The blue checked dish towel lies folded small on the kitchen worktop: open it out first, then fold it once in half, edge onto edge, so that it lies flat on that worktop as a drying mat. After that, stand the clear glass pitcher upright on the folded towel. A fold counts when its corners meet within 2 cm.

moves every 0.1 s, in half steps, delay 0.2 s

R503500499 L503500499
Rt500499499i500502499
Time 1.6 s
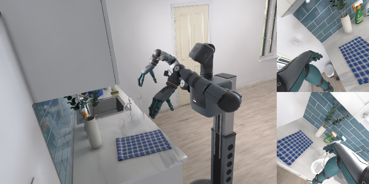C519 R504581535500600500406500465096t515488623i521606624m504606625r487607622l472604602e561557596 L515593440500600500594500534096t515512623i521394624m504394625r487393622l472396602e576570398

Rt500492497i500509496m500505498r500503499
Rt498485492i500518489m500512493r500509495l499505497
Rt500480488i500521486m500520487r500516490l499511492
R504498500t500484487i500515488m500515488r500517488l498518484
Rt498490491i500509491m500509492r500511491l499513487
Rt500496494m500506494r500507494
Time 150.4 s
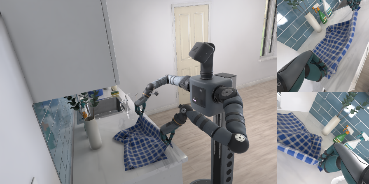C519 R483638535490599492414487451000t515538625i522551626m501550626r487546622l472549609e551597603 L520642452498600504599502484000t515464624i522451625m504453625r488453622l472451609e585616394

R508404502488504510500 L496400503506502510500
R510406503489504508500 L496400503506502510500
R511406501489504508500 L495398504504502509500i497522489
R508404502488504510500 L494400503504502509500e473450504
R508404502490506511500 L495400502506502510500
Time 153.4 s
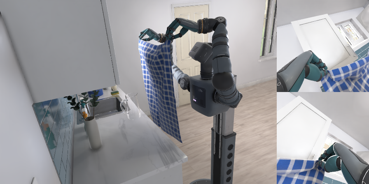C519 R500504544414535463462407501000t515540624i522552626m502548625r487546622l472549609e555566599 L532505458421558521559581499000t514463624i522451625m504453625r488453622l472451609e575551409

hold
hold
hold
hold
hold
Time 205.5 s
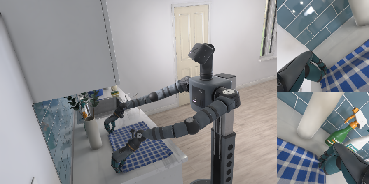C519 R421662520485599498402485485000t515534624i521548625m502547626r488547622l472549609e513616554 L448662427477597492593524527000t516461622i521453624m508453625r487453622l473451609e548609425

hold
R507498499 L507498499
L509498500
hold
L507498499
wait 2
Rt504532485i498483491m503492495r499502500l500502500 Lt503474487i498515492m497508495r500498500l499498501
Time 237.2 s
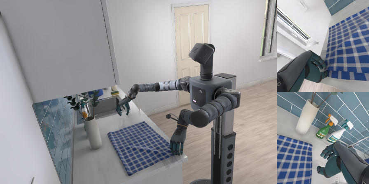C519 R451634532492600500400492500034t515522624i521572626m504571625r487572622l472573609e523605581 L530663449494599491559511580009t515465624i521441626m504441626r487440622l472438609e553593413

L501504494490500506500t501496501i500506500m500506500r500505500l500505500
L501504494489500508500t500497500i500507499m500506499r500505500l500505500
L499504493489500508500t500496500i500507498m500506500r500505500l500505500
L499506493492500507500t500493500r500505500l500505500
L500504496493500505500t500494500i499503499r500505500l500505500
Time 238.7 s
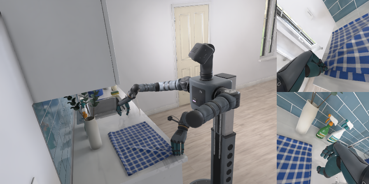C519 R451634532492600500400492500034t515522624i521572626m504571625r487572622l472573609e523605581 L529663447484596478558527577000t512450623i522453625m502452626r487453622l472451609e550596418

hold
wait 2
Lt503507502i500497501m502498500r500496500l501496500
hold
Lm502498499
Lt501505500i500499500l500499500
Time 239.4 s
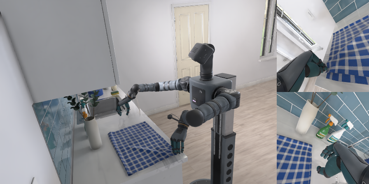C519 R451634532492600500400492500034t515522624i521572626m504571625r487572622l472573609e523605582 L529661447484596478557527577000t512451623i522452625m502452626r487453622l472451609e550594418

Lt501504500m500499500
Lt501502500i500501500
Lt501501500m499500500
hold
Lt500502500
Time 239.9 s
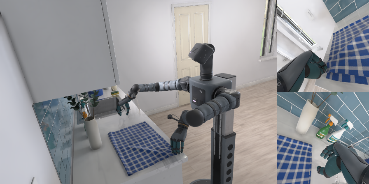C519 R451634532492600500400492500034t515522624i521572626m504571625r487572622l472573609e523605582 L529661447484596478557527577000t513453623i522449626m504449626r487450622l473447609e550594418

Lt500503500m500499500
Lt500502500i501500500
hold
L499492497501504498500t500504500i501497501m499497501r500497500l499497500
L496482495505510496500t500514502i501489502m498490502r500492500l499493500
L493472492507518495500t500523502i501481502m499482502r500482500l499484501
L489468490508524493500t500521501i500482501m500485500r501486500l500486500
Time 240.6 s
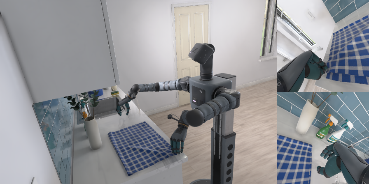C519 R451634532492600500400492500034t515522624i521572626m504571625r487572622l472573609e523605582 L528660447484596478559527576000t513454622i523449626m503449625r487449622l473447609e550593417

L485474490509528491500t501513500i500487499m501491499r500491500
L479482489507530490500t501505500i498494498m502494499r500494500l501493499
L478488486506532492500r500496500e545468465
L478490486505532494500m501498500
L480490487505530494500
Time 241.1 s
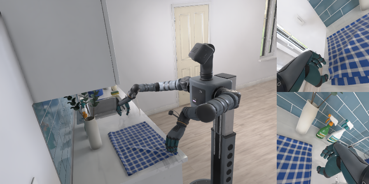C519 R451634532492600500400492500034t515522624i521572626m504571625r487572622l472573609e523605582 L524654445488599488576517563033t514478623i523429627m502431626r487432622l472430609e560583407

L480490487505530494500t501499501i499501500
L483492489505526494500i499501499m501501499
L487492491505518496500
L494496495501510498500
L499498497500504500500
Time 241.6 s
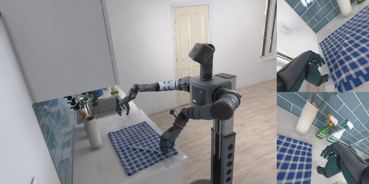C519 R451634532492600500400492500034t515522624i521572626m504571625r487572622l472573609e523605582 L518651442493600496592508539033t514478624i521429626m504429626r488429622l473427609e572578398

hold
hold
R504496500l500501500
R504480505500506500500t500494500i500506500m500506500r500506500l500506500 L505494498
R504458514500512500500t500489500i500511500m500511500r500511500l500510500 L508486497
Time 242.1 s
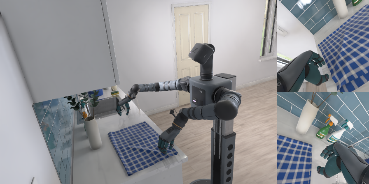C519 R451634532492600500400492500034t515522624i521572626m504571625r487572622l472573609e523605582 L517651442493600497593507535032t515477625i521430625m504430625r488429622l473427609e574577397

R508436520500520500500t500484500i500516500m500516500r500513500l500516500 L509480496
R511422526500524500500t500482500i500517500m500517500r500516500l500516498 L509478496
R511416531500526500500t500481500i500516500m500518500r500518500l500515496 L510472494e515480497
R510418532501528498500t500482499i500517499m500518500r500519499l501510496 L511468492e520478497
R515432544501530498500t500483496i500517496m500518497r500519497l500513493 L512466490
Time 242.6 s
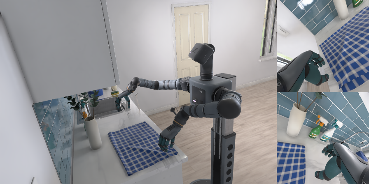C519 R452619537492600501402492516072t515504625i521591626m504590626r487589622l472593608e522601581 L518646441493600497593507535032t515477625i521430625m504430625r488429622l473427609e576576396

R519450558501530498500t500483493i500517493m500516495r500514495l500514491 L512464490
R523470573500532500500t500484491i500517490m500516491r500513493l499516488 L515462490
R527486582500532500500t499485491i500515490m500514490r500513491 L516466486
R528494585500530500500t497491494i500509493r500512492 L516470486
R528498585501530498500t500495496 L514474487
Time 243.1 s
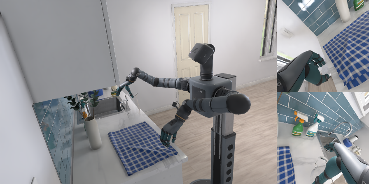C519 R457605553493600503410493544096t515476617i521617617m504617619r487615616l473612597e522594581 L521637438493600497593507535032t515477625i521430625m504430625r488429622l473427609e583571394

R527498582501530498500l499504497 L511478488
R525498577500528500500t502499499 L510482489
R522498561500522500500l499504496 L509484491
R517498541501516498500l499504496 L505488494
R510498519 L505494496
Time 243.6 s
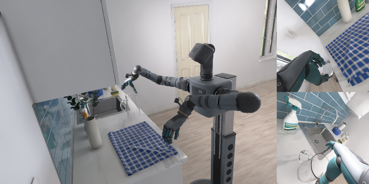C519 R464605575495600504426493566096t515469612i521624612m504624613r487625610l472617592e531593591 L524630435493600497593507535032t515477625i521430625m504430625r488429622l473427609e591570392

R504498505502502501500
hold
L503500499
hold
hold
R501500498
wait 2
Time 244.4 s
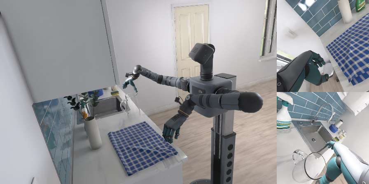C519 R465605580496600505429493570096t515469612i521624612m504624613r487625610l471620589e533593593 L524629435493600497593507535032t515477625i521430625m504430625r488429622l473427609e592569392

hold
R503520495
R500544491
R501556494
R502556496
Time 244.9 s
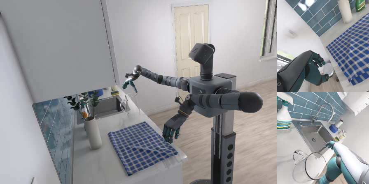C519 R465605579495600505429493570096t515469612i521624612m504624613r487625610l471620589e533593593 L524629435493600497593507535032t515477625i521430625m504430625r488429622l473427609e592569392

R504550497
R505542498
R504524500
hold
hold
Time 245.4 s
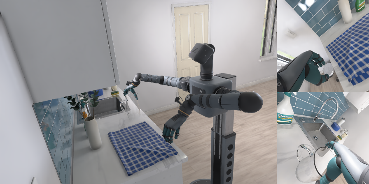C519 R464621578496600505429493570096t515469612i521624612m504624613r487625610l471620589e537595596 L524629435493600497593507535032t515477625i521430625m504430625r488429622l473427609e592569392

hold
Rt500505503i500495504m500495504r500495504l501495505
Rt500510506i500489508m500489508r500489508l501490509
Rt500510507i500488508m500488508r500488508l501489510
Rt500498500i500487508m500488508r500488508l500489509
Rt500494496i500490506m500488505r500488505l500490507
